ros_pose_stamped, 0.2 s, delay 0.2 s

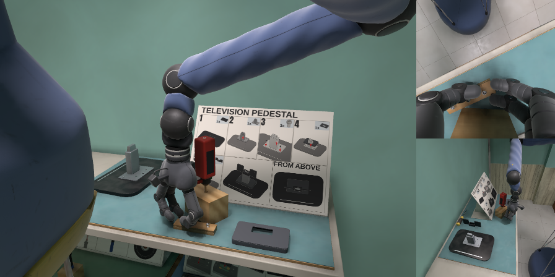R 569 -168 851, 2 2 -100, 64 77 3, 14, tips 0 -19 159, 15 17 160, -15 17 160. Base. Camera -116 -339 1290, 95 13 -29, 13 -99 -1
pose: {position: {x: 0.5690, y: -0.1678, z: 0.8508}, orientation: {x: 0.339, y: 0.941, z: 0.013, w: 0.005}}
gripper: {position: 0.0141}
thumb: {thumb_x: 0.0000, thumb_y: -0.0192, thumb_z: 0.1585}
index: {index_x: 0.0152, index_y: 0.0172, index_z: 0.1599}
middle: {middle_x: -0.0152, middle_y: 0.0174, middle_z: 0.1601}
base: {forward: 0.0000, left: 0.0000, turn_left: 0.000}

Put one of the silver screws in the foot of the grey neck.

pose: {position: {x: 0.5685, y: -0.1679, z: 0.8441}, orientation: {x: 0.338, y: 0.941, z: 0.014, w: 0.005}}
gripper: {position: 0.0140}
thumb: {thumb_x: 0.0000, thumb_y: -0.0195, thumb_z: 0.1578}
index: {index_x: 0.0152, index_y: 0.0171, index_z: 0.1604}
middle: {middle_x: -0.0152, middle_y: 0.0176, middle_z: 0.1606}
